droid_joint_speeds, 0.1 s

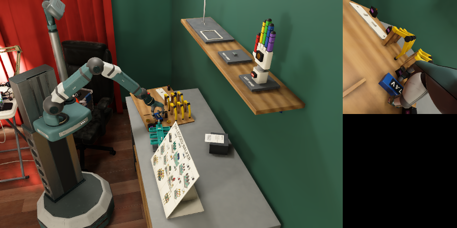R joints -59 47 92 4 -7, 381 561 38, 7 -4 -100, 42 91 0, 30, tips 15 15 125, 15 77 125, 6 44 75. Torso joints 602. Base. Camera 1499 -715 1258, -50 64 -58, 78 62 0

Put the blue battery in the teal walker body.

[0.00, 0.00, 0.04, -0.04, 0.00, 0.69, 0.000, 0.000, 0.000, 0.000, 0.000, 0.000, 0.000, 0.000, 0.000, 0.000, 0.000, 0.000, 0.00]
